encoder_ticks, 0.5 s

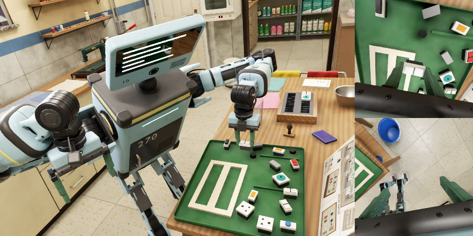R joints 161 68 -94 112 -61 115 -130, 380 -359 337, 0 0 -100, 0 -100 0, 110. L joints 137 60 -101 135 98 -86 9, 373 235 130, 1 -1 -100, 91 42 0, 44. Torso joints 370. Base. Camera 947 -443 757, -73 49 -48, 62 77 -16
3885,2823,976,3321,1356,3362,568,110,3605,2725,895,3580,3165,1073,2146,44,370,0,0,2048

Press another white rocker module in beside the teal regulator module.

3885,2823,976,3321,1356,3362,568,110,3620,2989,892,3565,3141,993,1890,34,370,0,0,2048
